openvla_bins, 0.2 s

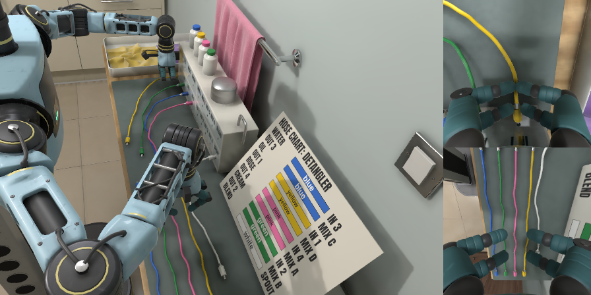R -99 147 817, -10 71 69, 94 -17 31, 24, tips 19 -20 109, 19 20 109, -19 20 109, -19 -20 109. L -219 -270 1346, -10 71 70, -25 -69 68, 0, tips 19 5 110, 19 -9 110, -19 -12 109, -19 12 109. Base. Camera 1590, 10 -71 -69

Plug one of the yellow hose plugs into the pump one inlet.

128 128 128 128 128 128 55 128 128 128 128 128 128 128 128 128 128 128 128 130 128 128 127 128 129 0 128 128 128 128 128 128 128 128 128 128 128 128 128 128 128
